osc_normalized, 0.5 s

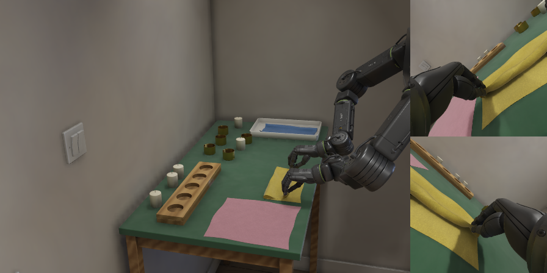R 481 -79 31, 50 0 -86, 86 0 50, 0, tips 13 33 105, 19 42 105, 6 42 105, -11 39 102, -24 40 92. L 473 115 31, 50 0 -86, -86 0 -50, 0, tips 13 -33 105, 18 -43 106, 3 -39 106, -11 -38 102, -23 -40 92. Base. Camera 262 1504 749, 31 -88 -35, -95 -32 -5

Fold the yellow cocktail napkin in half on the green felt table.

[-0.101, 0.003, -0.024, -0.002, 0.217, -0.002, 1.00, 0.000, 0.000, 0.000, 0.000, 0.000, 0.000, 0.000, 0.000, 0.000, 0.000, 0.000, 0.000, 0.000, 0.000, 0.000, -0.096, -0.003, -0.018, -0.001, 0.218, -0.007, 1.00, 0.000, 0.000, 0.000, 0.000, 0.000, 0.000, 0.000, 0.000, 0.000, 0.000, 0.000, 0.000, 0.000, 0.000, 0.000, 0.000, 0.000, 0.000]
